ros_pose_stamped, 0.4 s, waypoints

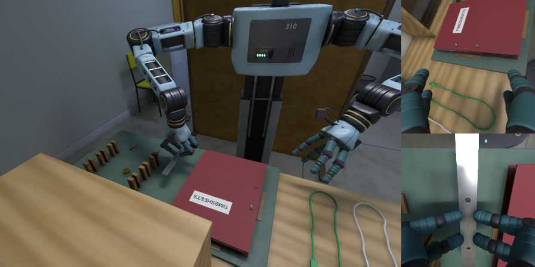R 392 -318 54, 0 0 -100, 21 98 -1, 11, tips 19 -14 108, 19 14 108, -19 14 108, -19 -14 108. L 476 80 140, 33 -59 -74, -93 -5 -37, 112, tips 18 66 131, 19 -66 131, -19 -67 131, -19 66 131. Base. Camera 901 -129 519, -80 -17 -57, -18 98 -5
right_pose: {position: {x: 0.3917, y: -0.3177, z: 0.0543}, orientation: {x: -0.108, y: -0.994, z: 0.002, w: 0.001}}
right_gripper: {position: 0.0113}
right_thumb: {thumb_x: 0.0186, thumb_y: -0.0138, thumb_z: 0.1081}
right_index: {index_x: 0.0186, index_y: 0.0137, index_z: 0.1081}
right_middle: {middle_x: -0.0186, middle_y: 0.0138, middle_z: 0.1082}
right_ring: {ring_x: -0.0186, ring_y: -0.0137, ring_z: 0.1083}
left_pose: {position: {x: 0.4763, y: 0.0797, z: 0.1397}, orientation: {x: 0.631, y: -0.685, z: 0.353, w: 0.087}}
left_gripper: {position: 0.1117}
left_thumb: {thumb_x: 0.0183, thumb_y: 0.0665, thumb_z: 0.1313}
left_index: {index_x: 0.0186, index_y: -0.0660, index_z: 0.1311}
left_middle: {middle_x: -0.0186, middle_y: -0.0666, middle_z: 0.1309}
left_ring: {ring_x: -0.0186, ring_y: 0.0662, ring_z: 0.1310}
base: {forward: 0.0000, left: 0.0000, turn_left: 0.000}

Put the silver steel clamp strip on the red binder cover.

right_pose: {position: {x: 0.4672, y: -0.1724, z: 0.0768}, orientation: {x: -0.107, y: -0.994, z: 0.003, w: 0.002}}
right_gripper: {position: 0.0000}
right_thumb: {thumb_x: 0.0186, thumb_y: -0.0088, thumb_z: 0.1043}
right_index: {index_x: 0.0186, index_y: 0.0057, index_z: 0.1021}
right_middle: {middle_x: -0.0186, middle_y: 0.0058, middle_z: 0.1022}
right_ring: {ring_x: -0.0186, ring_y: -0.0053, ring_z: 0.1028}
left_pose: {position: {x: 0.4766, y: 0.0802, z: 0.1397}, orientation: {x: 0.631, y: -0.685, z: 0.353, w: 0.087}}
left_thumb: {thumb_x: 0.0183, thumb_y: 0.0664, thumb_z: 0.1314}
left_index: {index_x: 0.0186, index_y: -0.0664, index_z: 0.1309}
left_middle: {middle_x: -0.0186, middle_y: -0.0665, middle_z: 0.1310}
left_ring: {ring_x: -0.0186, ring_y: 0.0664, ring_z: 0.1309}
